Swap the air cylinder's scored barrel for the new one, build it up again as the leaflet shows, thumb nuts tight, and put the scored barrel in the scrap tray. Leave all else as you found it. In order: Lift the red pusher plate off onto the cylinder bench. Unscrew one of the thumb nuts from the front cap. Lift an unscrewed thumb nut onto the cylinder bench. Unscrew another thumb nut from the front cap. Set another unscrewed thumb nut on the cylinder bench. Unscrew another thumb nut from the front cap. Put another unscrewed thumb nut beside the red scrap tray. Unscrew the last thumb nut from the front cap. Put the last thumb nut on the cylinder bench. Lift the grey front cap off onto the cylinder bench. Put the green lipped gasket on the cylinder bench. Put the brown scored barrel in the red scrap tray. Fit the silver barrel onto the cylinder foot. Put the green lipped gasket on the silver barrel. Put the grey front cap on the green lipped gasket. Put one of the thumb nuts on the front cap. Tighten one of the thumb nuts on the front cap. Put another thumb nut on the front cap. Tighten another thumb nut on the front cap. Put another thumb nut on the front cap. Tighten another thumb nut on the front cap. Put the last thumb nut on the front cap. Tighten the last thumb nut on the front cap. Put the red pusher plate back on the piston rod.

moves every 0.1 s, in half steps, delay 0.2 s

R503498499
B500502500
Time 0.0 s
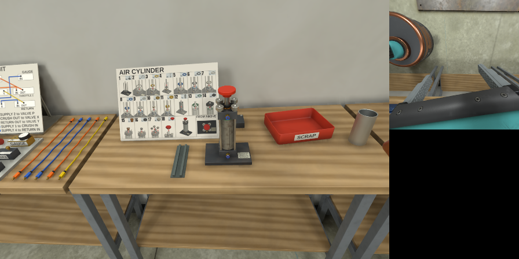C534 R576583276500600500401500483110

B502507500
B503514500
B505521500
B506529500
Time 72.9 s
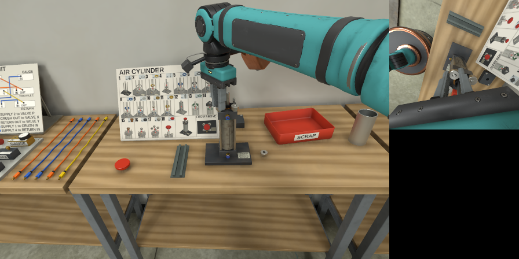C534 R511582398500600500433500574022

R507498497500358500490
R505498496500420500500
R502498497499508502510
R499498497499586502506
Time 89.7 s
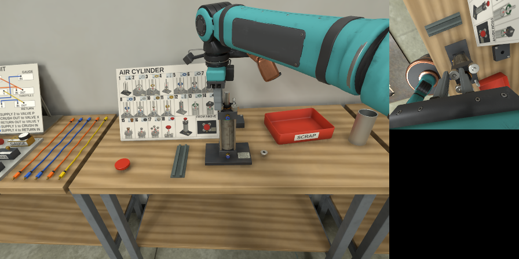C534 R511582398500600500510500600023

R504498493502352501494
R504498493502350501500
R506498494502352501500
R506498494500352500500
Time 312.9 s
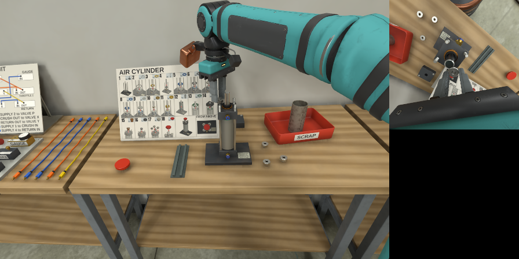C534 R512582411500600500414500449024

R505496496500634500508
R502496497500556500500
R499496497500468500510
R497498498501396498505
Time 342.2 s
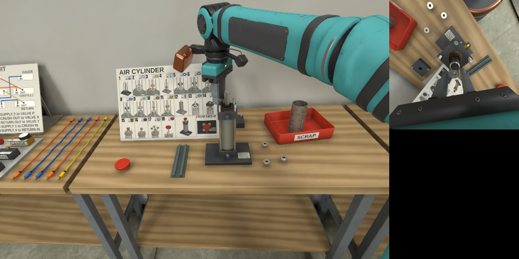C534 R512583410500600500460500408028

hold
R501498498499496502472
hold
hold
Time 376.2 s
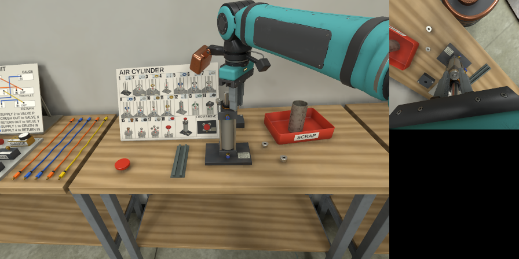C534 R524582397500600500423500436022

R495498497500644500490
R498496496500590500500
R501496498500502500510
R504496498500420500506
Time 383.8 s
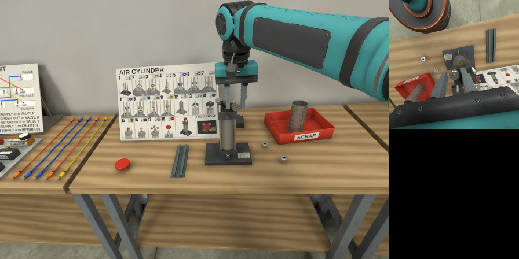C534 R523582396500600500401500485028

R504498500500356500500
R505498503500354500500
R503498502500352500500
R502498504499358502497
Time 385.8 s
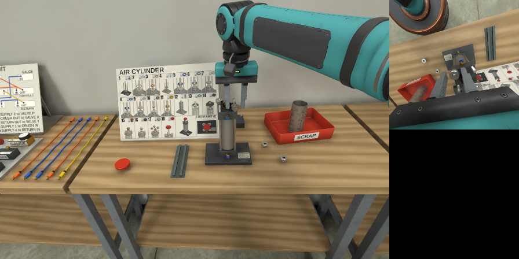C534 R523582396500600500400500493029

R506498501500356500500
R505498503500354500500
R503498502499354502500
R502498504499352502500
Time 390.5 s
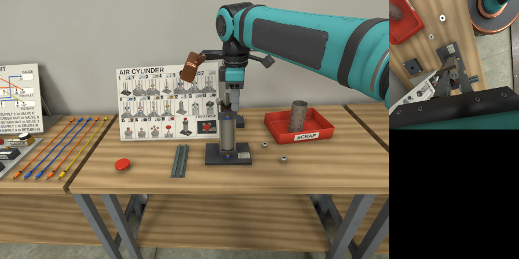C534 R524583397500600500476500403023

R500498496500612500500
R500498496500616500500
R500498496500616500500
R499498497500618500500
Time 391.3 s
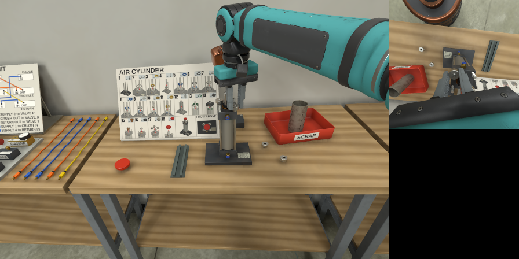C534 R523583397500600500401500487023

hold
hold
hold
R500498496500502500510
R500498496500502500505
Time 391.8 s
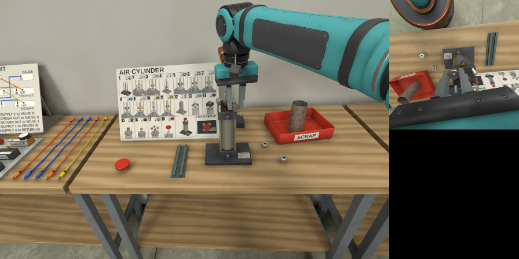C534 R523583397500600500400500494023

hold
hold
R503498499500480500500
R503496499500446500500
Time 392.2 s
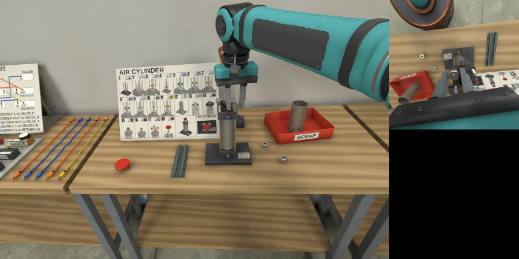C534 R523583397500600500400500495028

R503496499500412500500
R501498498500392500500
R501498498502386501500
R503498499502384501500
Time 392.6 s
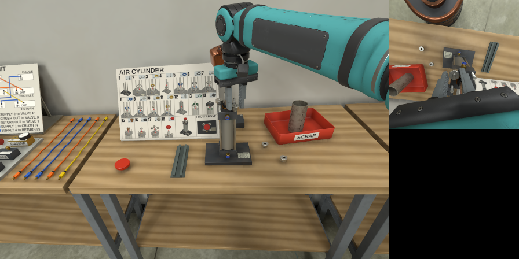C534 R524583397500600500409500458028

R503498499500384500500
R503498499500382500500
R500498500500402500500
R501498498499438502500
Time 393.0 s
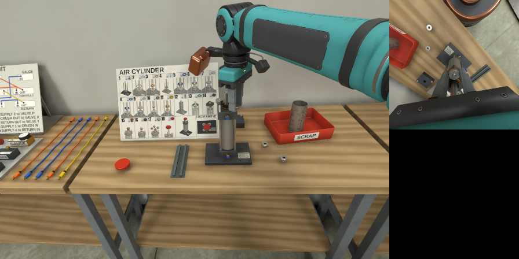C534 R524583397501600500454500411028

hold
hold
R501498498500498500472
hold
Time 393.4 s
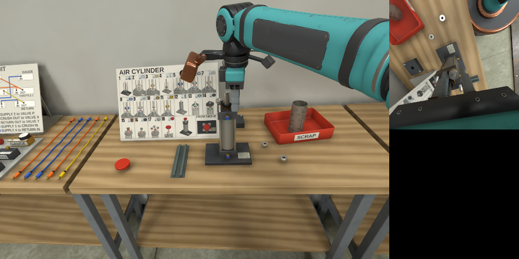C534 R524583397500600500479500402028

hold
hold
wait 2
R501498498500536500500
R501498498500572500500
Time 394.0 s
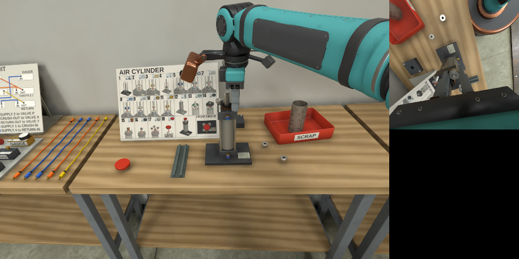C534 R524583397500600500479500402024

R500498496500604500500
R499498497500614500500
R499498497500618500500
R499498497500618500500
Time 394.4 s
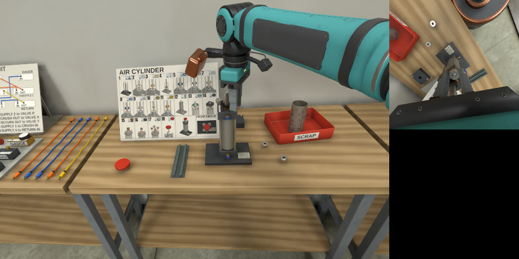C534 R524583397500600500438500421024

R500498496500616500500
R499496497500610500500
R499496497501582498500
hold
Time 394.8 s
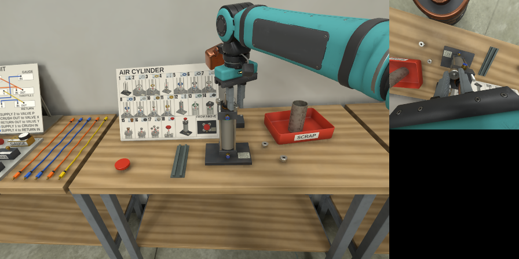C534 R523583397500600500403500474022

hold
R499496497500508500500
hold
hold
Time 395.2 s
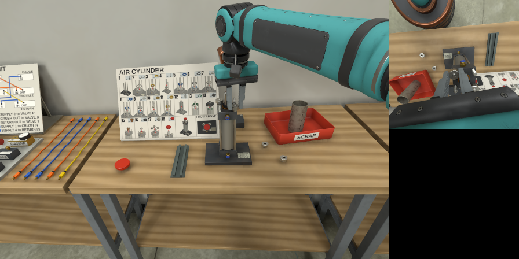C534 R523583397500600500400500493022

R501496498500502500510
R501496498500502500506
hold
hold
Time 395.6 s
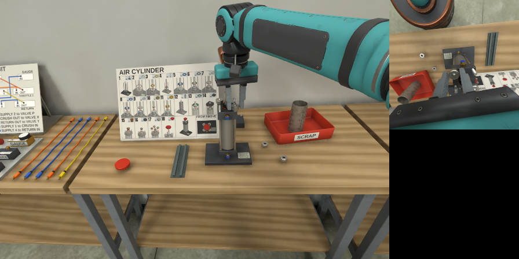C534 R523583397500600500400500494031

R501500498500482500500
R501498498500446500500
R502498497500412500500
R502498497500392500500
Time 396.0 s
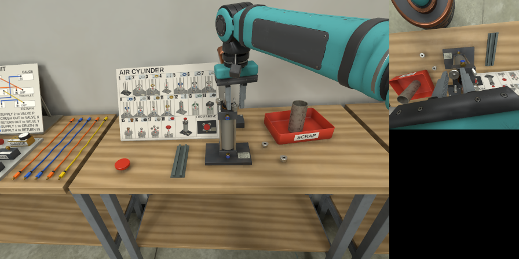C534 R523583397500600500401500485028

R501498498500386500500
R503498499500384500500
R503498499500384500500
R503498499499384502500
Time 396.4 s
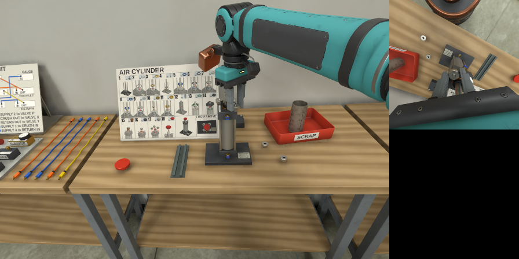C534 R523583397501600500428501431028

R503498499499402502500
R501498498499438502500
R501498498500470500500
hold
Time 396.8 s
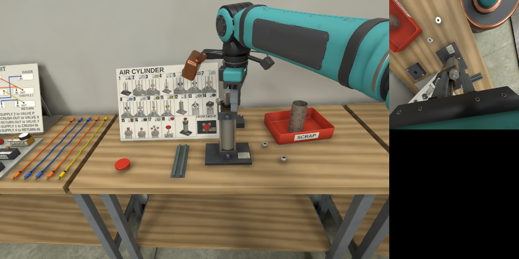C534 R524583397500600500476500403028

R501498498500498500472
hold
hold
hold
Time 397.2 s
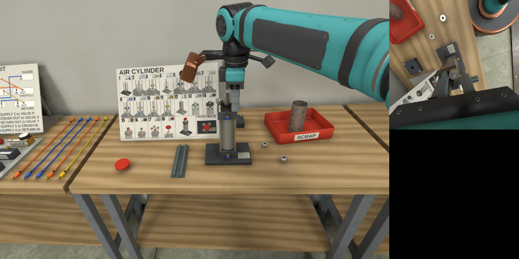C534 R524583397500600500480500402024

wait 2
R501498498500538500500
R501498498500574500500
R499498497500604500500
R499498497500614500500
R499498497500616500500
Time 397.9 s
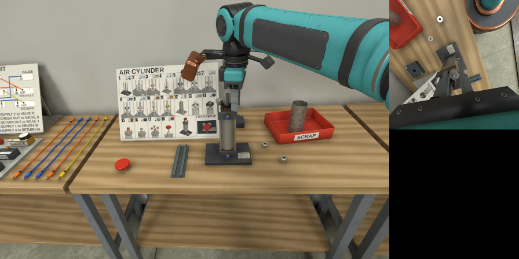C534 R524583397500600500459500409024

R500498496500616500500
R500498496500618500500
R500498496501614498500
R499498497501584498500
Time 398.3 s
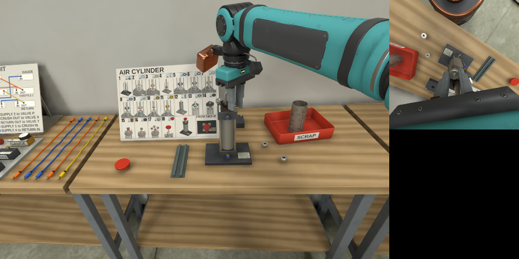C534 R524583397500600499413500451022

R499498497501550498500
hold
hold
hold
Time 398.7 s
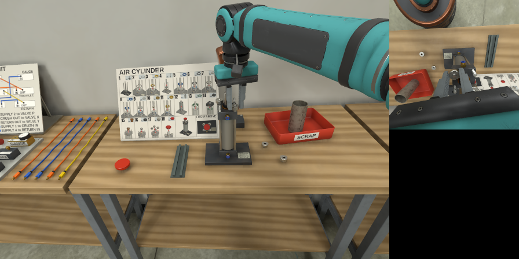C534 R523583397500600500400500493024

hold
R501498498500502500510
R501498498500502500506
hold
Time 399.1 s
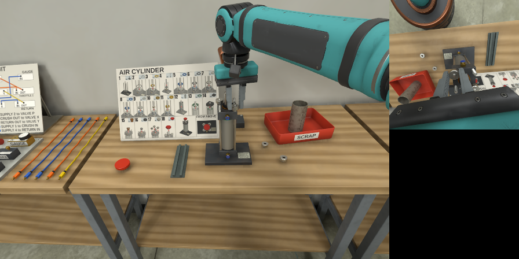C534 R523583397500600500400500494028

hold
hold
hold
R501474498
R501452498
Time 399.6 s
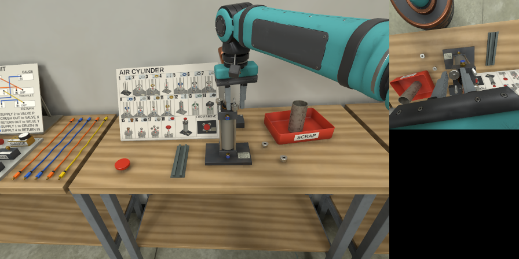C534 R523583397501600500400500495030

R501430498
R504428500500500500506
R521444508
R538470518500502500500
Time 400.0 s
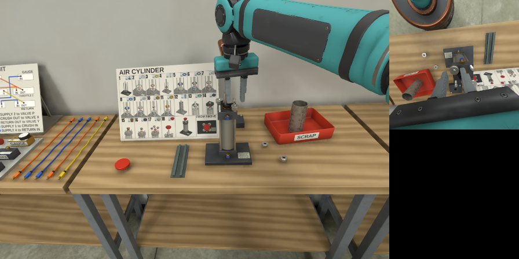C534 R523574397500600500400500495031

R563508531500504500500
R580540541500506500500
R592568545500508500500
R592588545500508500500
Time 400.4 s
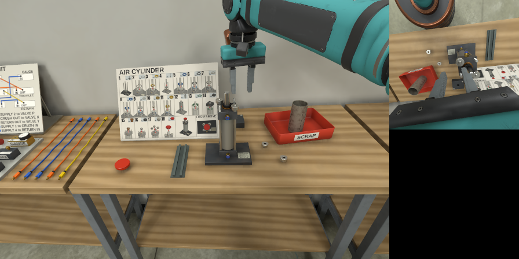C534 R531573401500600500400500497036

R583602540500508500500
R575612535500508500500
R563620531501508498500
R555626525503508499500
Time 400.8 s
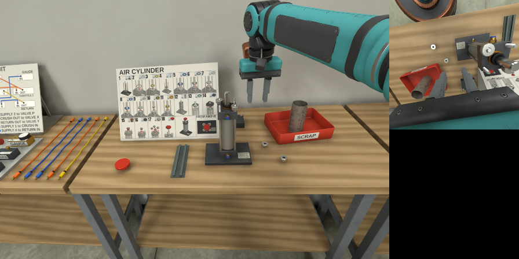C534 R545588408500600499400500501036

R542628520503508499500
R530624513
R518606506501506498500
R511582502
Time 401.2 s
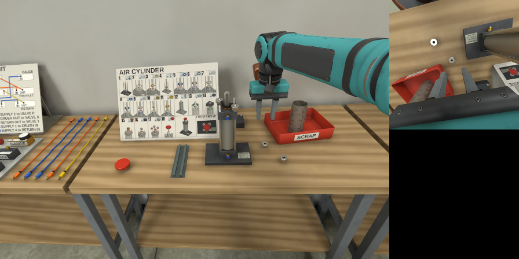C534 R553609412500600500400500506036

R505550499
hold
hold
hold
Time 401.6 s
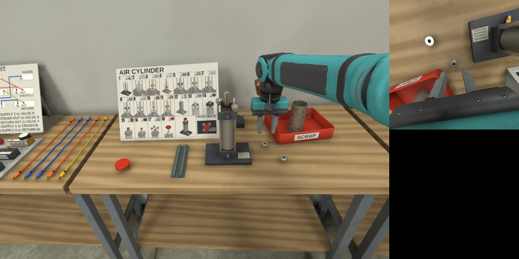C534 R554620413500600500400500507036

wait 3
R498514499
R498532499
R498550499
R501558498
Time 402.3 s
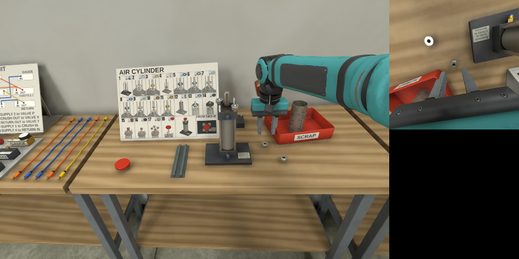C534 R554621413500600500400500507036

R501552498
R501544498
R501526498
hold
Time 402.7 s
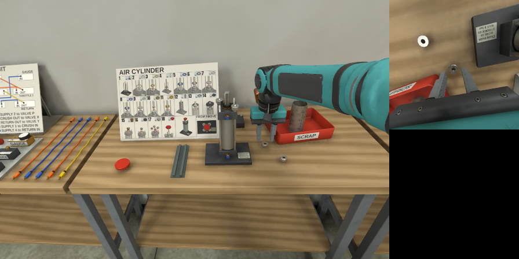C534 R554630413500600500400500507036

hold
R499500497500502500464
hold
hold
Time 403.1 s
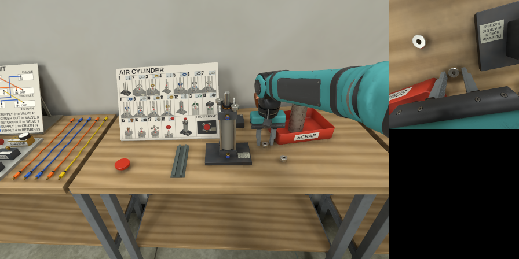C534 R554632413500600500400500507034

hold
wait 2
R500478500
R500456500
R497424498502496501500
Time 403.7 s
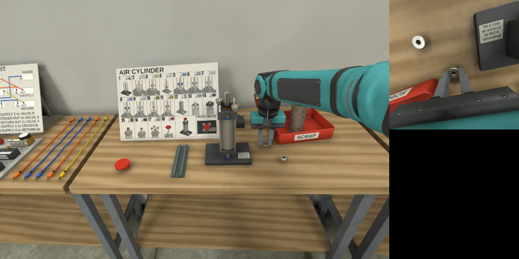C534 R554632413500600500400500508022

R490404497500492500500
R480386495500488500500
R468378495500486500500
R457374493500484500500
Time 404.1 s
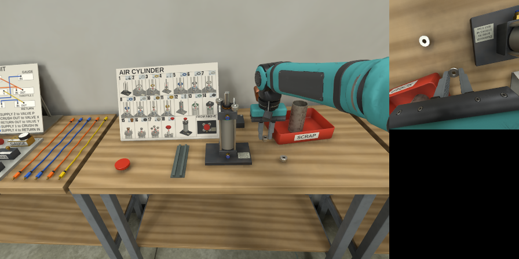C534 R553621413500600500400500506022

R449374493500484500500
R442376491499484502500
R435380492499486502500
R431382491499486502500
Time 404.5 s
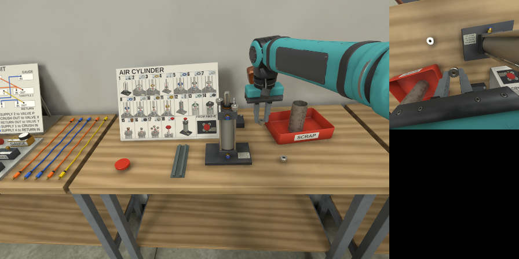C534 R546601412501600500400501497022

R427386489500486500500
R426392488500486500500
R427400489500486500500
R438416491499488502500
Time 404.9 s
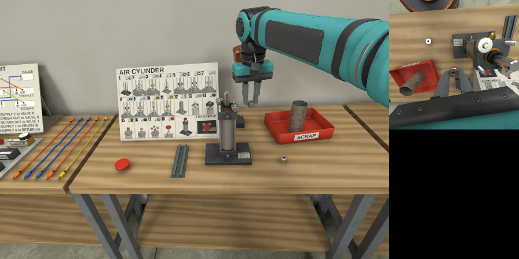C534 R535583411500600500401501489022

R451436492499490502500
R471460494
hold
hold
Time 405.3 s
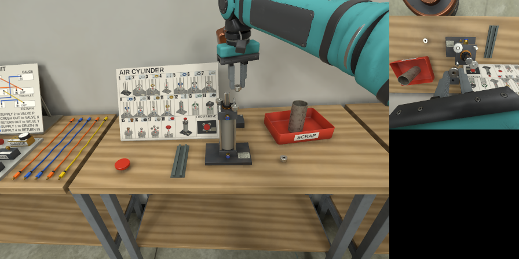C534 R525570410500600500402500483022

hold
hold
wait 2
R502516497
R502534497
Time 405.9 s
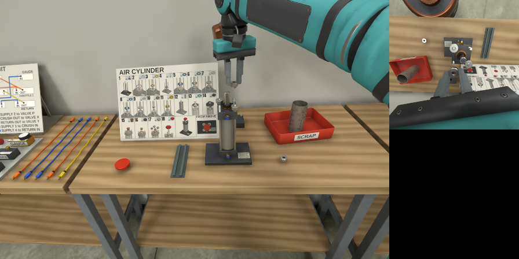C534 R524569410500600500402500482022

R502546497
R501546498
R501538498
R501532498
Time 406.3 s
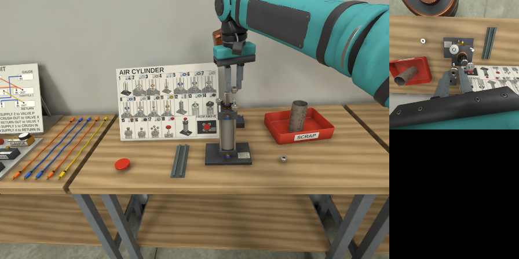C534 R524575410500600500402500482022

R501528498
R502526497
hold
hold
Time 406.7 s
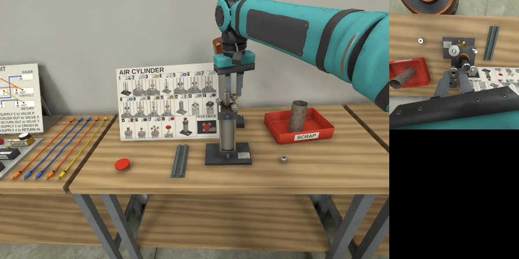C534 R524580410500600500402500482022

R501502498
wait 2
R502500497500546500504
R504500498500594500500
R505500496500632500500
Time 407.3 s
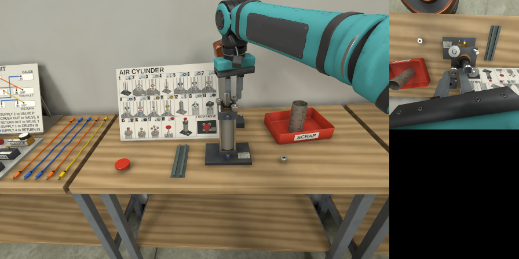C534 R524581410500600500402500482022

R505500496500644500500
R503500495500648500500
R503500495498648499500
R501500494498648499500
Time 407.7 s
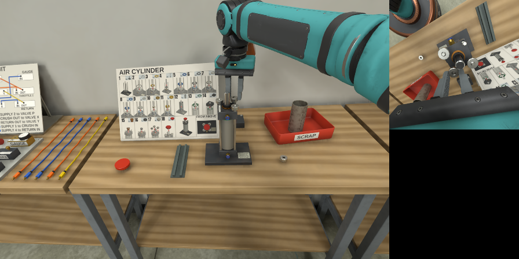C534 R525581410500600500413500549022

R501500494497650501490
R500500493499650502500
R499500495499638502510
R498500496498580499506
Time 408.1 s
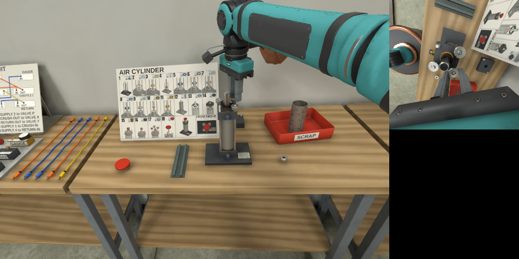C534 R525581409500600501478499597022

R499498497498512499500
R503496499498458499500
R504496500499430502500
R502498501499404502500
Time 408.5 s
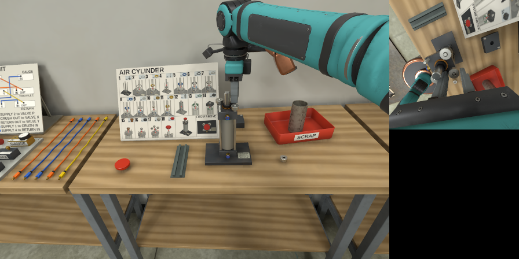C534 R525582409501600500518500598028

R501498503500380500500
R498498503502362501500
R498498503502354501500
R497498501502352501500
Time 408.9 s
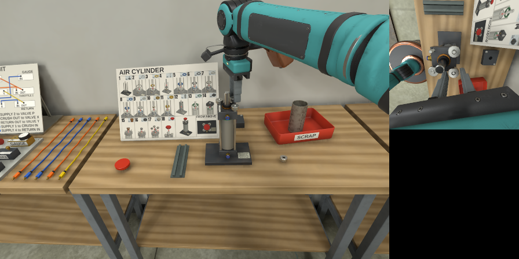C534 R525581409500600499465501593028

R497498501502352501500
R497496498502350501500
R497496498502366501497
R499498497500444500500
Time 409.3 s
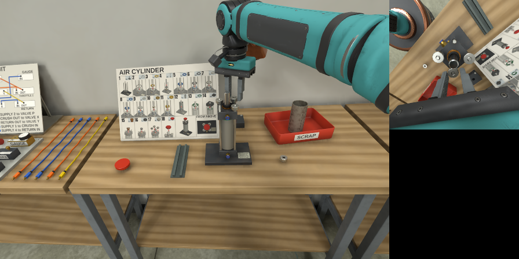C534 R524582410500600500407500537028

R504498498500534500493
R505498499500604500500
R504498498500636500500
R505498496500646500500
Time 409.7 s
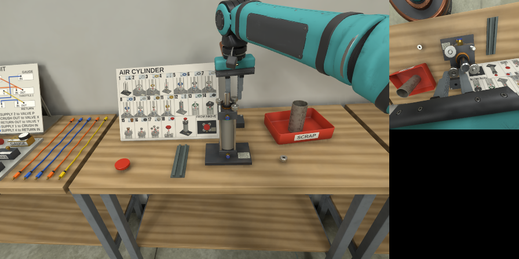C534 R524581410500600500401500512023

R505498496500650500494
R503498495500650500500
R501498494500650500500
R501498494500650500500
